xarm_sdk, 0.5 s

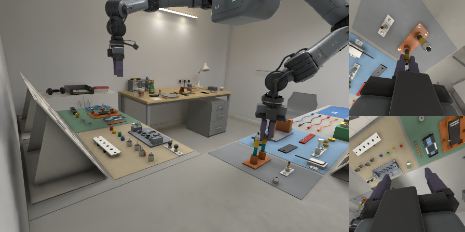R 577 -160 286, 0 0 -100, 0 -100 0, 94. L 120 369 99, 1 -1 -100, 72 -70 1, 14. Base. Camera 719 844 360, -40 -87 -28, -91 40 4
right.set_servo_cartesian([577.1, -160.5, 286.1, -180.0, 0.0, 0.0])
right.set_gripper_position(850)
left.set_servo_cartesian([120.4, 369.3, 99.2, 179.4, 0.0, 45.7])
left.set_gripper_position(129)
base.move(0.0, 0.0, 0.0)

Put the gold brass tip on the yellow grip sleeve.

right.set_servo_cartesian([577.0, -160.7, 286.2, -180.0, 0.1, 0.0])
left.set_servo_cartesian([119.6, 369.3, 97.7, 179.5, 0.1, 45.8])
left.set_gripper_position(283)
